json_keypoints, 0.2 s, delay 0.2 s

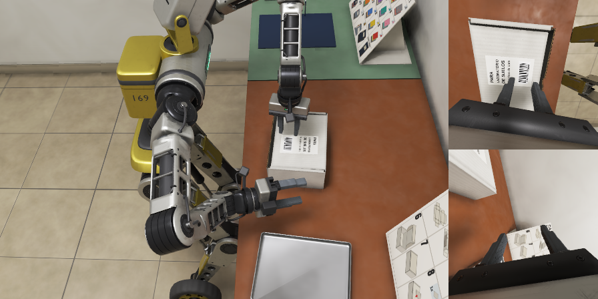R 357 -250 151, 95 30 -11, 11 0 99, 70. L 332 -5 134, 0 0 -100, -97 23 0, 35. Base. Camera 298 -1066 1221, -11 67 -74, 99 8 -7
{"right": {"points": [243.1, -286.8, 163.4, 351.8, -250.4, 106.1, 361.7, -250.1, 195.3]}, "left": {"points": [331.8, -4.4, 253.6, 305.1, 1.8, 133.5, 359.0, -10.9, 133.6]}, "base": [0.0, 0.0, 0.000]}

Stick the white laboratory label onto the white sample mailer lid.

{"right": {"points": [243.0, -286.6, 163.4, 351.6, -250.3, 106.0, 361.5, -249.9, 195.3]}, "left": {"points": [349.2, 15.9, 315.5, 301.3, 29.3, 195.6, 396.5, 3.4, 195.3]}}
